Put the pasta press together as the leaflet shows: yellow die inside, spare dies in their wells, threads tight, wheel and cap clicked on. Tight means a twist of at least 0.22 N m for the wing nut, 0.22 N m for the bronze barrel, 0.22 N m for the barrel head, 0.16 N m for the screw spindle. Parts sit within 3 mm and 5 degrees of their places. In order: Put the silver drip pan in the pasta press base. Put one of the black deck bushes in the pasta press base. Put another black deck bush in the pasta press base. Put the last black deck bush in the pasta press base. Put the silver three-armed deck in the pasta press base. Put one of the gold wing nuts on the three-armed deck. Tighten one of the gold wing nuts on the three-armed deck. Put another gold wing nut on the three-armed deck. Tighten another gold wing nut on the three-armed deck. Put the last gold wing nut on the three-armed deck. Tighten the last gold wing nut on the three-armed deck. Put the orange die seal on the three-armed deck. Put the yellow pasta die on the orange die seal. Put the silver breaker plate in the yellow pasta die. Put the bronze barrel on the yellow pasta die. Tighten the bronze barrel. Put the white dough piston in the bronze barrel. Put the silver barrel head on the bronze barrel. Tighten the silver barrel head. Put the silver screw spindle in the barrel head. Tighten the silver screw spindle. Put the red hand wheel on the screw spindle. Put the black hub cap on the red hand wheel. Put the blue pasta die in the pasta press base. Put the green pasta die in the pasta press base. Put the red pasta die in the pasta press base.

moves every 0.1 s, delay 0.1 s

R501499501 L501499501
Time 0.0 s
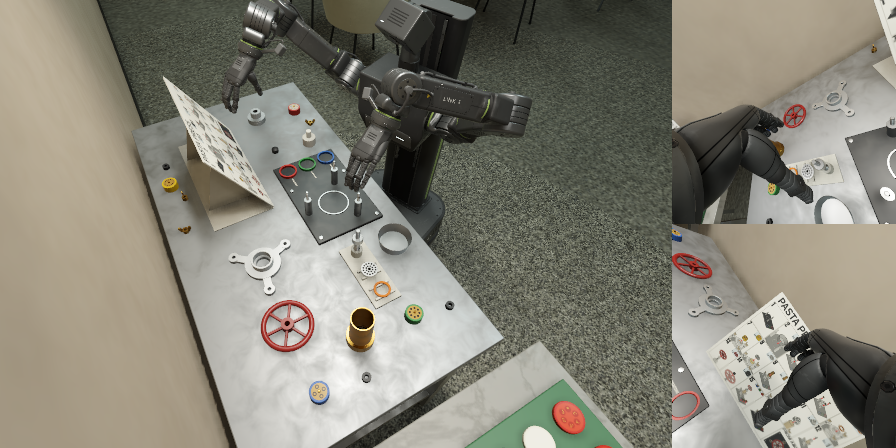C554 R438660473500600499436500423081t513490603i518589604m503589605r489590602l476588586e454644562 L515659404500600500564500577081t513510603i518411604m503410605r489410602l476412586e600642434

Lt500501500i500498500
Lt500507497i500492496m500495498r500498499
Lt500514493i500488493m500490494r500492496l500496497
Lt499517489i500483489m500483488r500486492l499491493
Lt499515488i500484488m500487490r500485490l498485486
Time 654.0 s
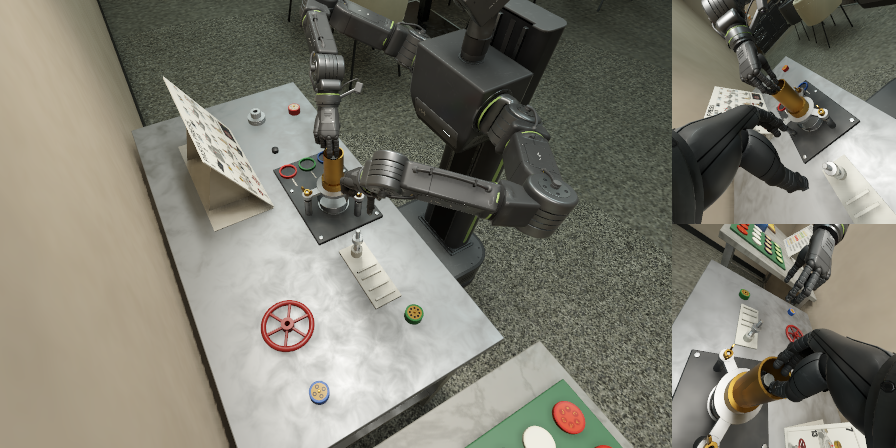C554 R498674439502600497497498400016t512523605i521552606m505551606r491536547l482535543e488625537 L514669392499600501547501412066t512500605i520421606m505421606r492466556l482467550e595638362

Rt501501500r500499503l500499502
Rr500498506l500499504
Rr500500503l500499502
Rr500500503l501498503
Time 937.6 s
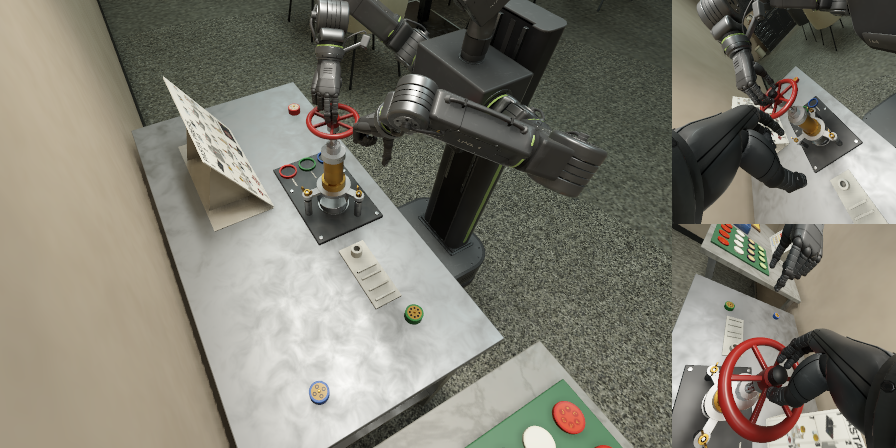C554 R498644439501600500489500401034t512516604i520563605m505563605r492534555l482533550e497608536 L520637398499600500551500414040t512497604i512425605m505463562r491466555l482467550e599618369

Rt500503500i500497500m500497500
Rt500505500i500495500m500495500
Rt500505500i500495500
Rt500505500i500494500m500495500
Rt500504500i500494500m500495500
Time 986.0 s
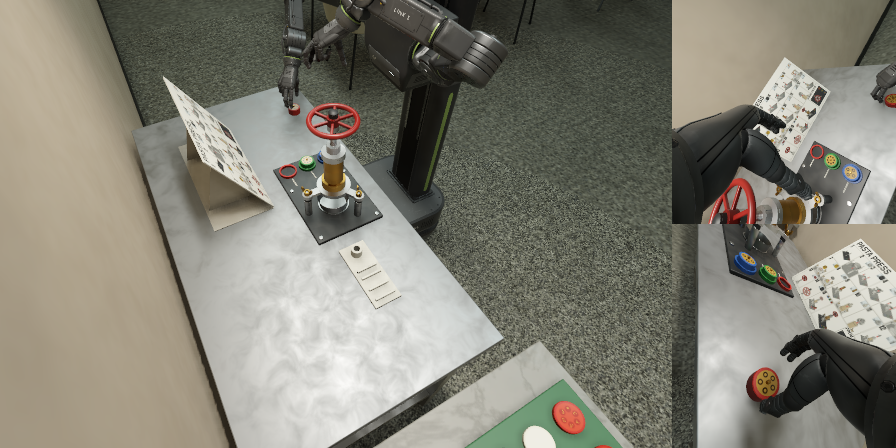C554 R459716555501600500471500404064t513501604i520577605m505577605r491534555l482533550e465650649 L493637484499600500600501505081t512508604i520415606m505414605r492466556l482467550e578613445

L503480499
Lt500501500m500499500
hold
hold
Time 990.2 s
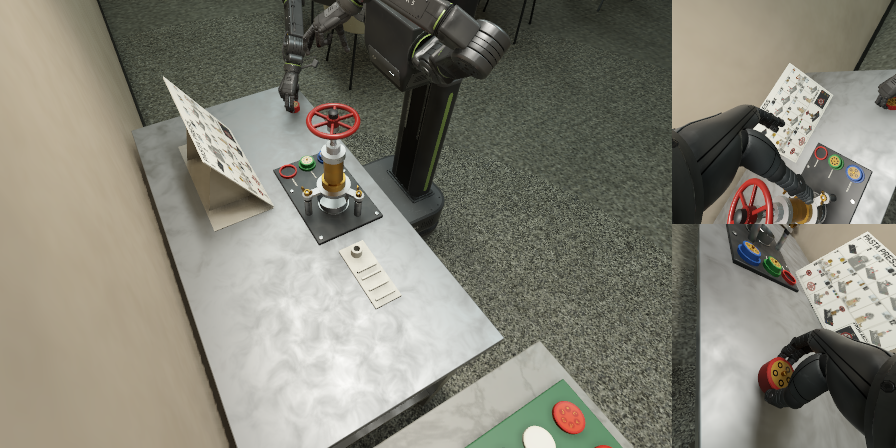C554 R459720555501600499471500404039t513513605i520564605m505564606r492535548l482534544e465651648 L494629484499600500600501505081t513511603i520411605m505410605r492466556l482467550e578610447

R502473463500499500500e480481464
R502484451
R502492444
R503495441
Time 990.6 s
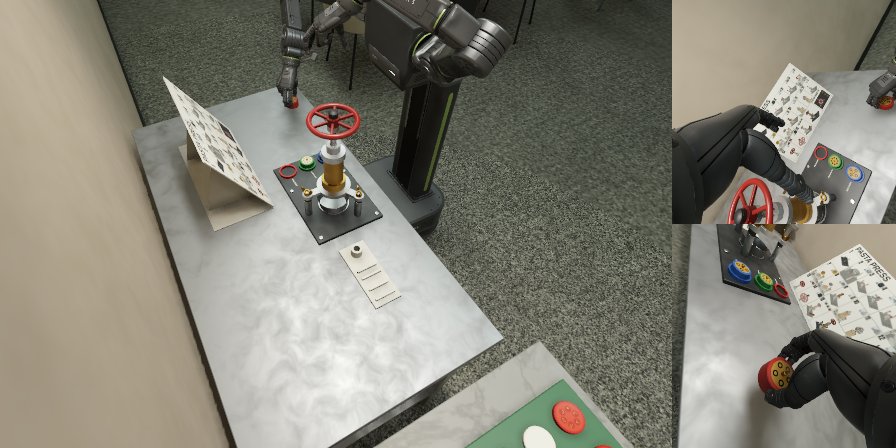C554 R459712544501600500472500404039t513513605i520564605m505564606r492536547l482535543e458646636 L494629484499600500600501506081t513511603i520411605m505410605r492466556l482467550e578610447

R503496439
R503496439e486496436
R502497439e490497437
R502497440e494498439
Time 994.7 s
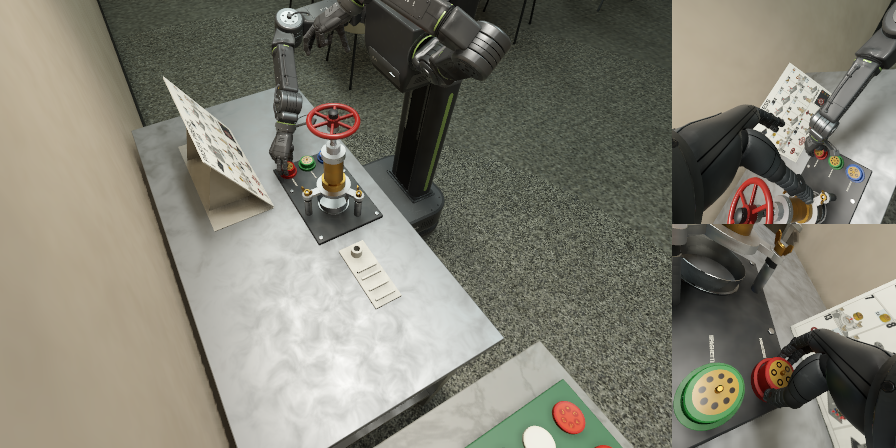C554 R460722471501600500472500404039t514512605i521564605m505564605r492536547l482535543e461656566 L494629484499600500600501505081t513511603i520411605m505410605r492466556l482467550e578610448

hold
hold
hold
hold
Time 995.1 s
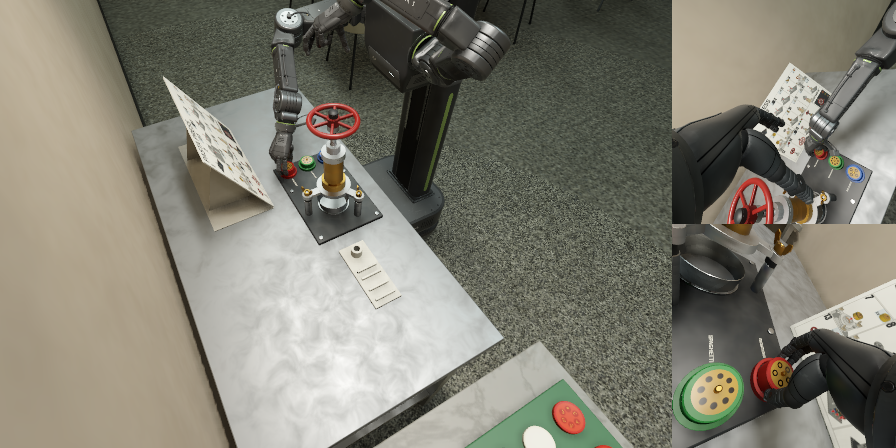C554 R460721471501600500472500404039t514513605i521564605m505564606r492536547l482535543e461656566 L494629484499600500600501505081t513511603i520411605m505410605r492466556l482467550e578610448

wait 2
R501500502
Rt500521496
R501501501
R501501501
R501502501
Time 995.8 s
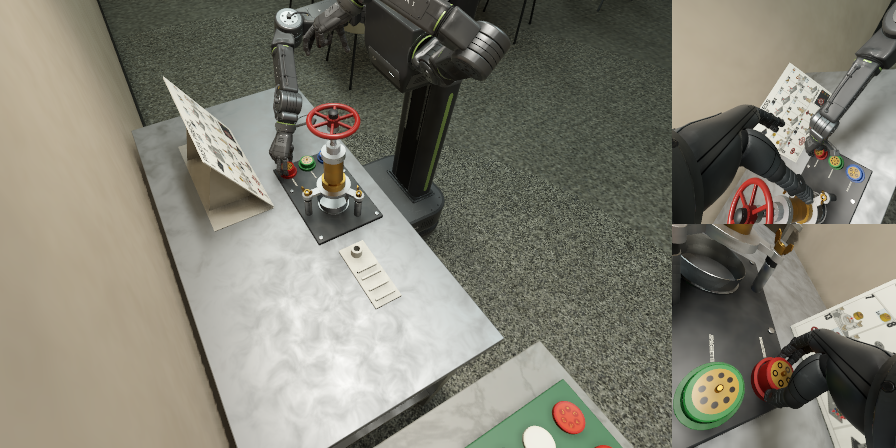C554 R460722471501600500472500404039t513513605i521564605m505564606r492536547l482535543e461656566 L494629483499600500600501505081t513511603i520411605m505410605r492466556l482467550e578610448

hold
R501502501
hold
R500502502
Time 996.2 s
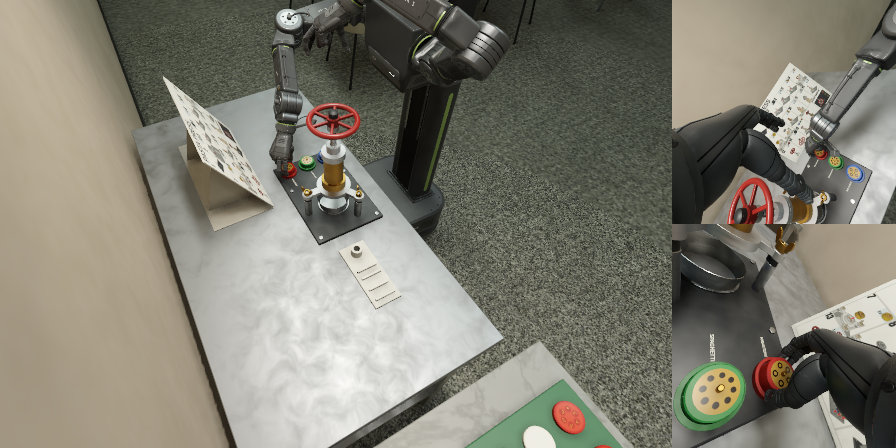C554 R460722471501600499472500404039t513513605i521564605m505564605r492536547l482535543e461657566 L494629484499600500600501505081t513511603i520411605m505410605r492466556l482467550e578610448

R500502502
R500499501
hold
hold
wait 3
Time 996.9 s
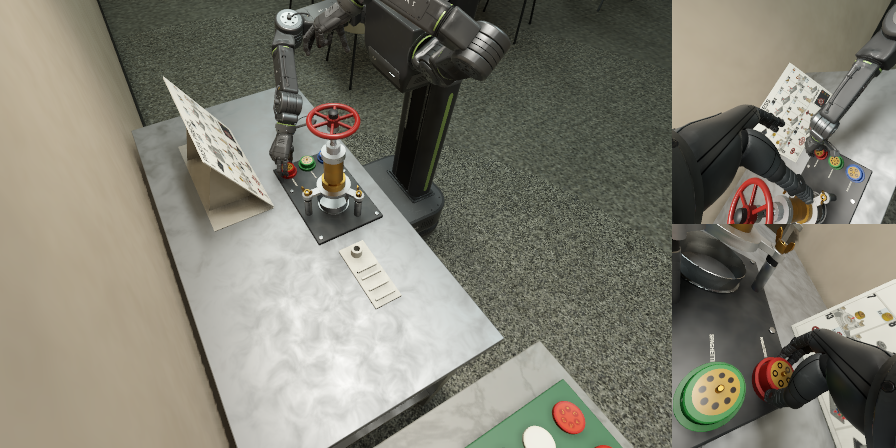C554 R460722471501600499472500404039t513512605i521564605m505564605r492536547l482535543e461657566 L494629484499600500600501505081t513511603i520411605m505410605r492466556l482467550e578610448

Rt500518497i498491499m501491498
R500500502t500507499i499496500m501496499
Rt500499500i500501500m500501500
Rt500499500
Rt500499500i500502500m499502500
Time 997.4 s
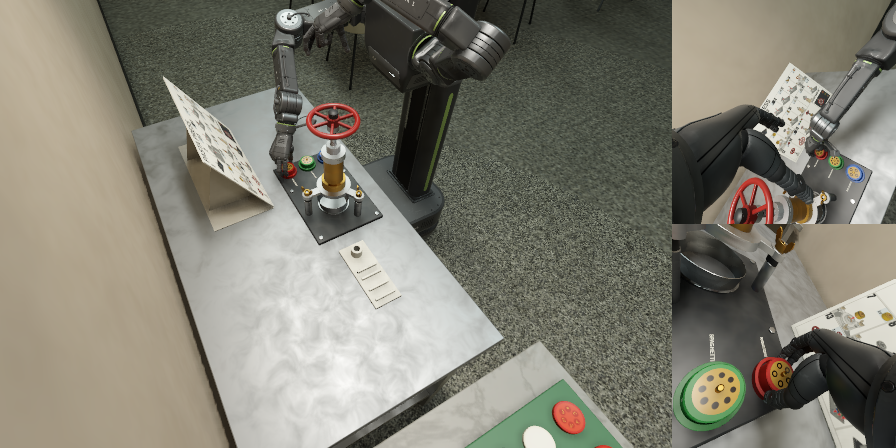C554 R460722471501600499472500404042t513510605i521564605m505565605r492536547l482535543e461657566 L494629483499600500600501505081t513511603i520411605m505410605r492466556l482467550e578610448

Rt500499500i500502500m500503500
Rt500496500i500505500m500506500
R501499501t500493500i500508500m500511500r500498502l500500502
R501499501t500495500m500511500r500498505l500498504
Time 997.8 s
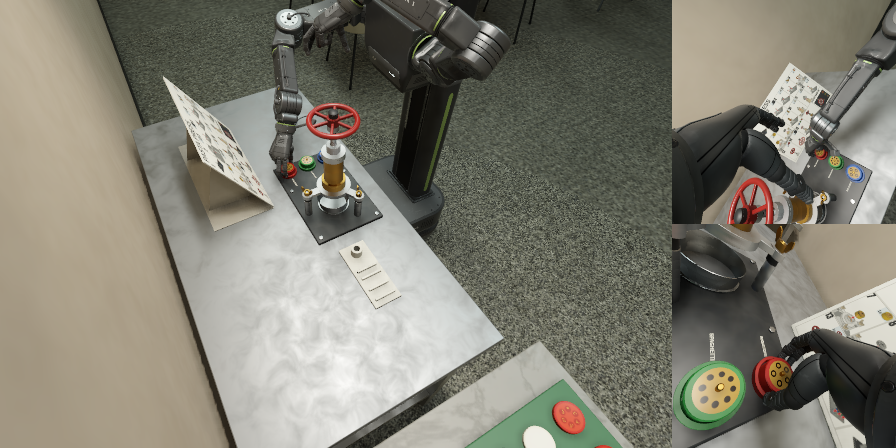C554 R460722472501600499472500404048t513508605i521568605m505568605r492536547l482535543e461657566 L494629484499600500600501505081t513511603i520411605m505410605r492466556l482467550e578610448

Ri499504500m501505500r500499504l501497504
Rm501500500r500500503l500498504
R501492501r500500502l500500503
R500483501t500498500i500503500m500501500
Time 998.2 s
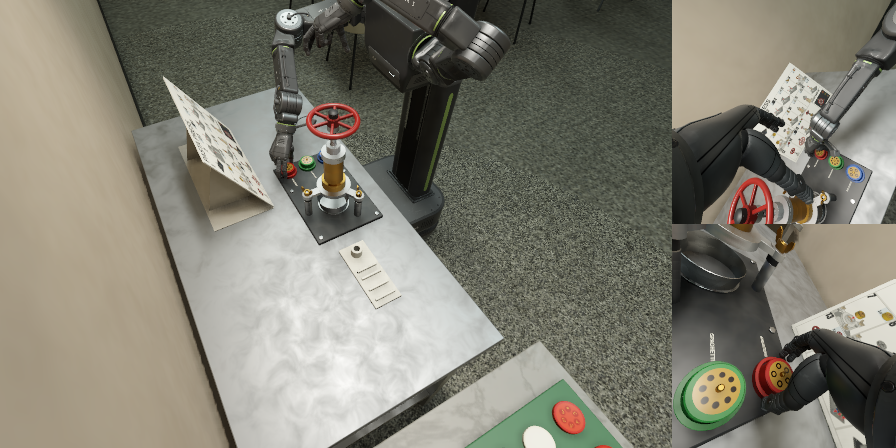C554 R460722471501600500472500404058t513504605i520574605m505576605r492534552l482533548e461657566 L494629483499600500600501505081t513511603i520411605m505410605r492466556l482467550e578610448

R500472503r500500502
R500464506t500498500i500503500l501500501
R500461512t500493500i500507500m500507500r500500502
R500463517t500498500i500502500m500502500
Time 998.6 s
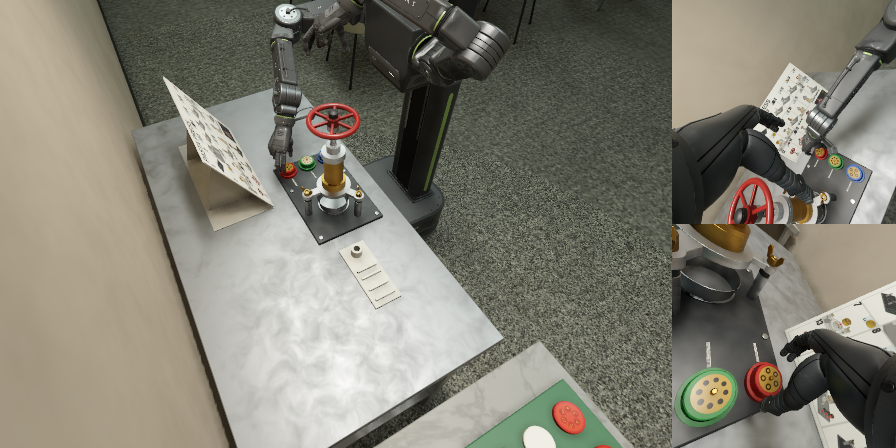C554 R460714472501600499472500404063t513502605i520577605m505577605r492534554l482533549e460653567 L494629483499600500600501505081t513511603i520411605m505410605r492466556l482467550e578610448

R499470518t500494500i500506500m500506500e493479517
R499477517t500491498i500509499m500509500r500500501e495482515
R499486512e497488510
R500492508e498495505
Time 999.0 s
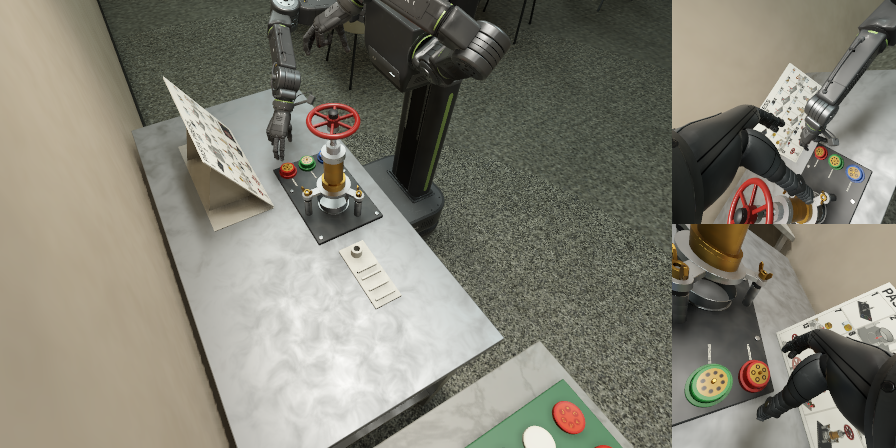C554 R459705477500600499472499404081t513493604i520587605m506586605r492534555l483533550e458646573 L494629484499600500600501505081t513511603i520411605m505410605r492466556l482467550e578610448

Re499499502
hold
hold
hold
hold
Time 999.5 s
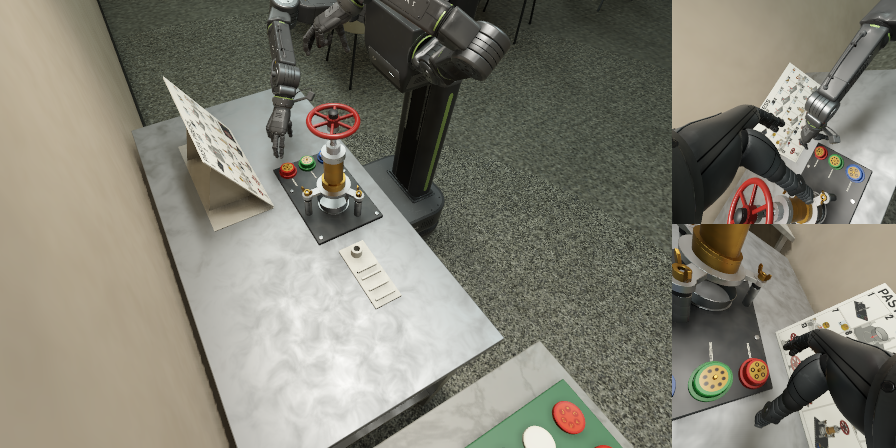C554 R459704478501600500472500404081t513489603i520589604m506589605r492534555l483533550e457645574 L494629483499600500600501505081t513511603i520411605m505410605r492466556l482467550e578611448

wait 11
R500496509
R500492519
R500486530500501500500
R500482539
R500478546
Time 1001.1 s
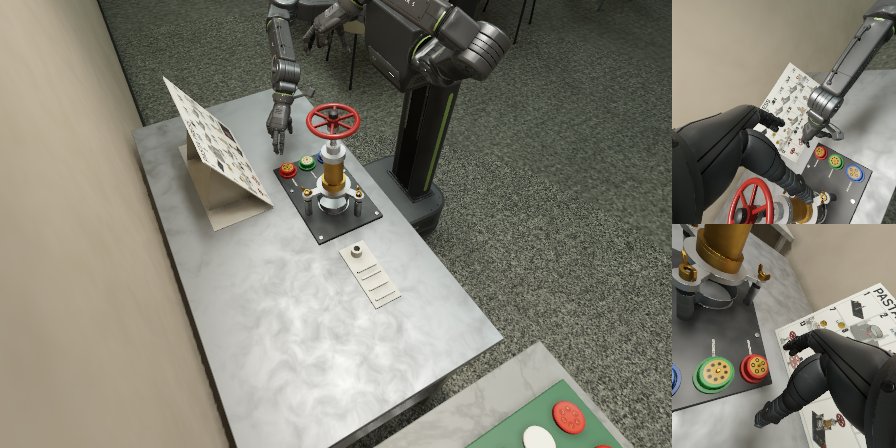C554 R459702482501600499472500404081t513489603i520589604m506589605r492534555l483533550e456643579 L494629483499600500600501505081t513511603i520411605m505410605r492466556l482467550e578611448

R500475551
R500474553e494482551
R500474554
R500475554
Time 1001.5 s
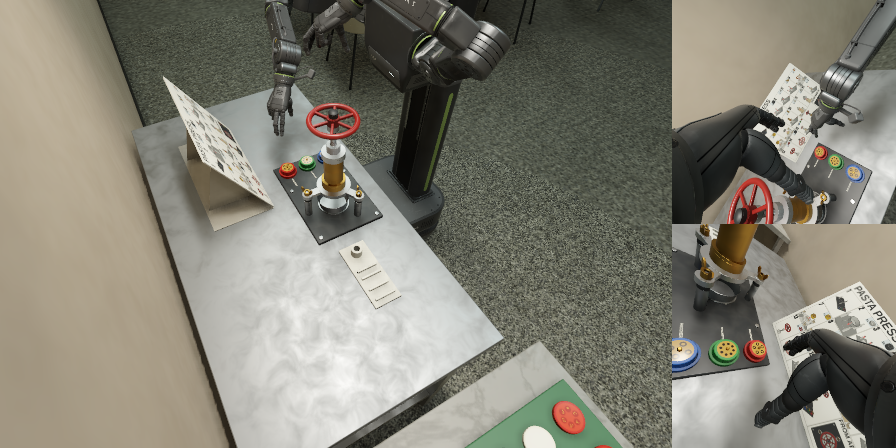C554 R459695497500600499471499404081t513489603i520589604m506589605r492534555l483533550e453639593 L494629484499600500600501505081t513511603i520411605m505410605r492466556l482467550e578611448

R500476554501500500500
R500478550
R501481545
R501485535
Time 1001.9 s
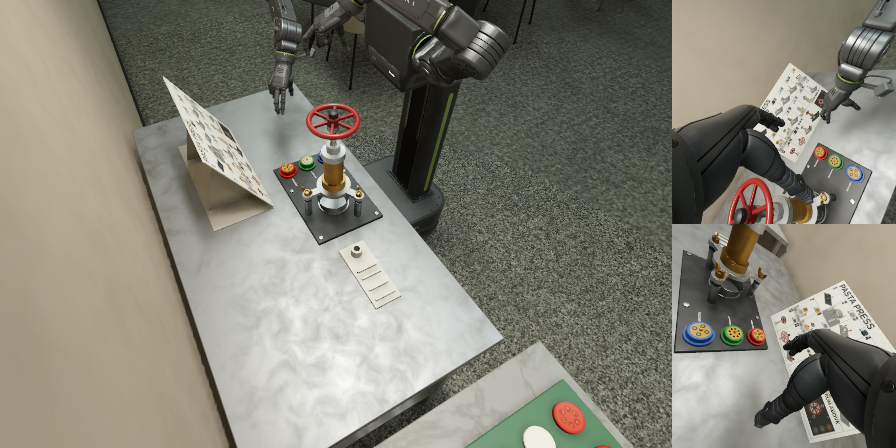C554 R459687513500600499471499404081t513489603i520589604m506589605r492534555l483533550e453635610 L494629484499600500600501505081t513511603i520411605m505410605r492466556l482467550e578610448

R501488527
R500493516
R500496509
hold
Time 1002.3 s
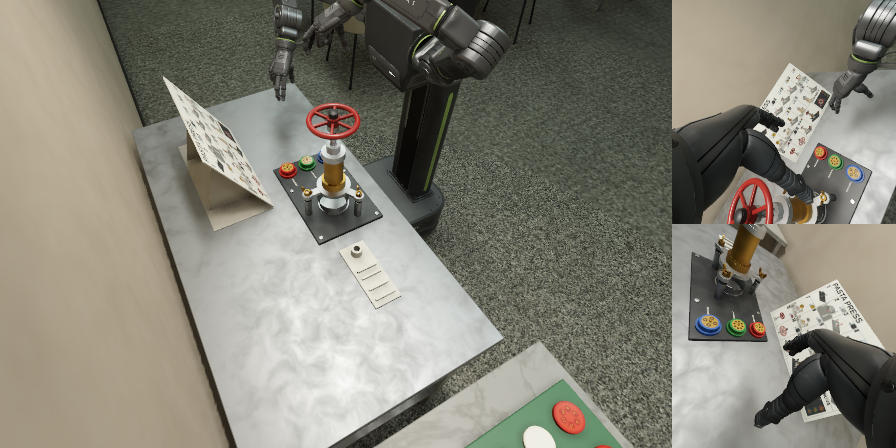C554 R459683523500600499471499404081t513489603i520589604m506589605r492534555l483533550e455634620 L494629484499600500600501505081t513511603i520411605m505410605r492466556l482467550e578610448

hold
hold
hold
hold
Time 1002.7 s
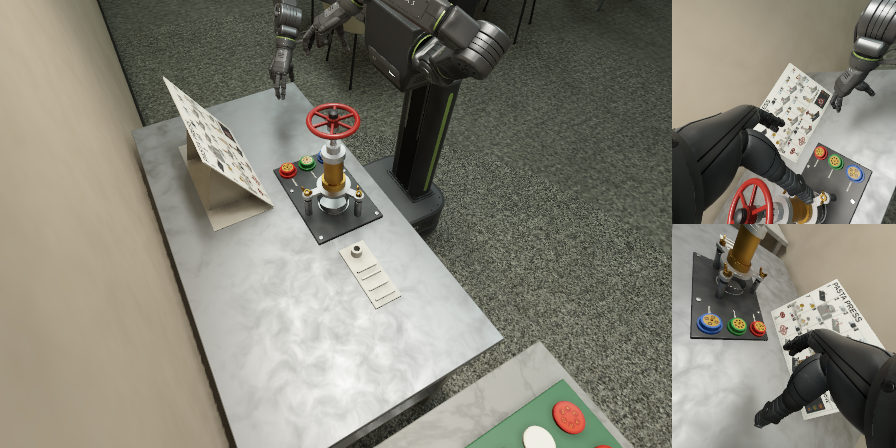C554 R459683524500600500471500404081t513489603i520589604m506589605r492534555l483533550e455634621 L494629484499600500600501505081t513511603i520411605m505410605r492466556l482467550e578610448

hold
hold
hold
hold
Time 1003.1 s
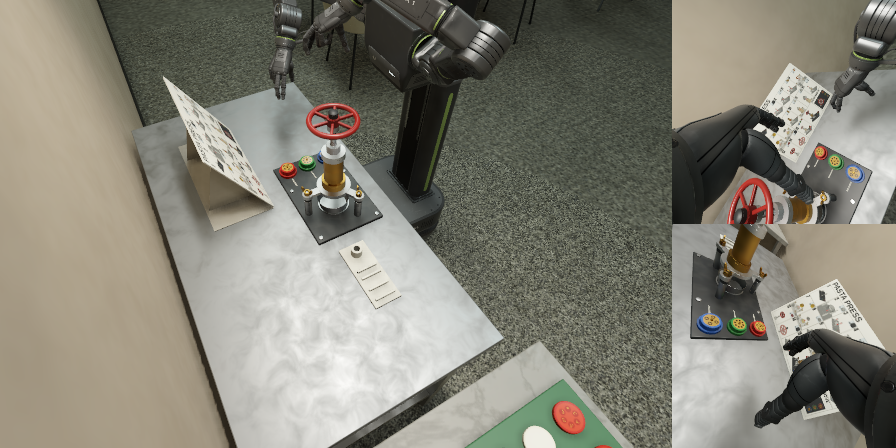C554 R459683524500600500471500404081t513489603i520589604m506589605r492534555l483533550e455634621 L494629484499600500600501505081t513511603i520411605m505410605r492466556l482467550e578610448

hold
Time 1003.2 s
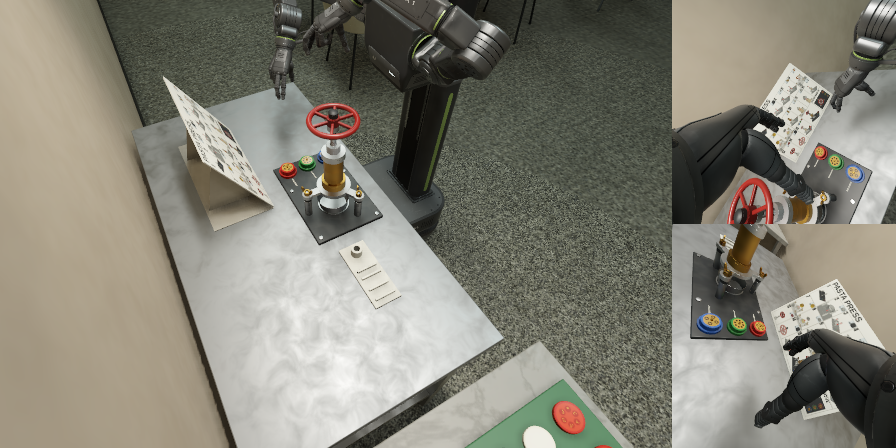C554 R459683524500600500471500404081t513489603i520589604m506589605r492534555l483533550e455634621 L494629484499600500600501505081t513511603i520411605m505410605r492466556l482467550e578610448

hold
hold
hold
hold
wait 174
done
